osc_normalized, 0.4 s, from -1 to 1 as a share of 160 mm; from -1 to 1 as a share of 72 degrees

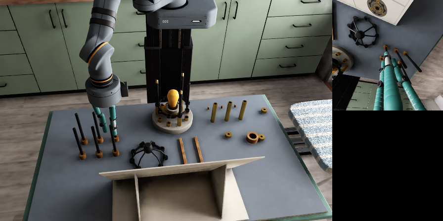R 615 -222 154, 0 0 -100, 92 -38 0, 24. Base. Camera 1279 -61 863, -72 3 -69, 3 100 1

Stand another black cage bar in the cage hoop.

[0.000, 0.000, -0.023, 0.000, 0.000, 0.000, 0.89, 0.000, 0.000, 0.000]
